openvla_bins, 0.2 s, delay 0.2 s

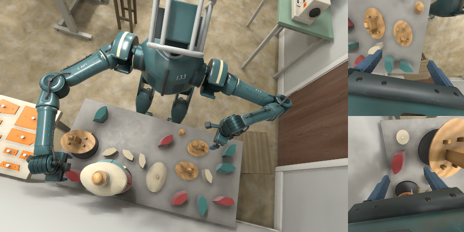R -480 233 821, -14 33 93, 5 -94 34, 83. L 206 104 901, -14 34 93, 41 -83 37, 110. Base. Camera 1835, 15 -34 -93

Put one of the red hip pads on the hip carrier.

127 137 143 128 128 128 192 128 128 128 128 128 128 255 128 128 128
